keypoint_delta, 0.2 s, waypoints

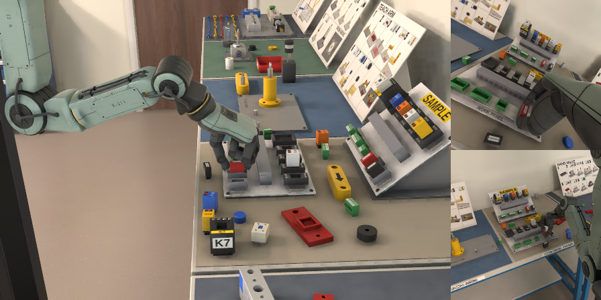R 12 551 1114, 1 98 18, 100 0 -1, 16, tips 20 31 148, 20 80 150, 8 54 75, -13 51 67. Base. Camera 595, -1 42 91, 100 3 0

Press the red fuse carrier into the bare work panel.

R501491501495500500504500500t500499500i500499500m500499501r500499501 B500500500
